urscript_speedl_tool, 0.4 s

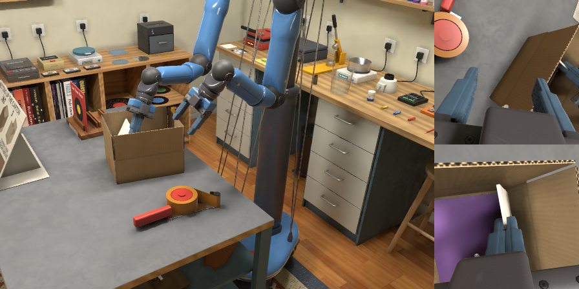R -289 761 1473, -27 82 -50, -82 -47 -34, 3. L -90 661 1359, -56 82 -11, -68 -38 63, 70. Base. Camera 931, 2 48 88, 100 -3 0

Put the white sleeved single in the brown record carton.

speedl(in_tool([-0.002, 0.000, 0.000, 0.01, 0.00, 0.00]), a=5) # right
rq_move(139) # right
speedl(in_tool([0.000, 0.000, 0.000, 0.00, 0.00, 0.00]), a=5) # left
rq_move(66) # left
set_base([0.000, 0.000, 0.000])
